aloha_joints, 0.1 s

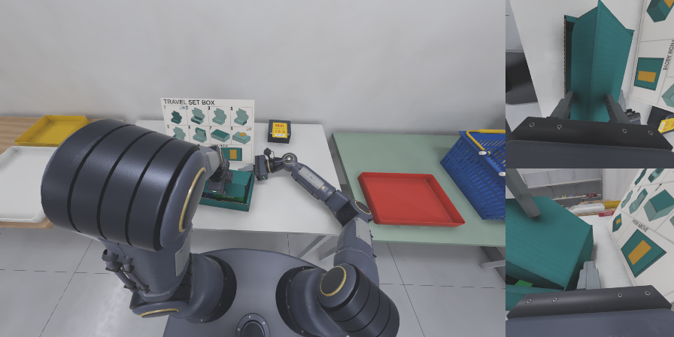R joints 34 109 82 77 127 -52 -73, 513 109 48, -11 96 -27, 99 11 0, 0. L joints -74 37 -72 128 30 28 69, 387 150 136, 27 -1 -96, 96 -6 27, 60. Torso joints 506. Base. Camera 46 7 710, 59 6 -80, 10 -99 0
[-1.296, 0.642, -1.262, 2.235, 0.515, 0.492, 1.208, 0.55, 0.598, 1.898, 1.429, 1.351, 2.209, -0.912, -1.276, 0.00, 0.506, 0.000, 0.000, 0.000]

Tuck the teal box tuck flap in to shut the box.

[-1.288, 0.629, -1.247, 2.253, 0.527, 0.454, 1.196, 0.53, 0.597, 1.898, 1.429, 1.351, 2.209, -0.912, -1.276, 0.00, 0.505, 0.000, 0.000, 0.000]
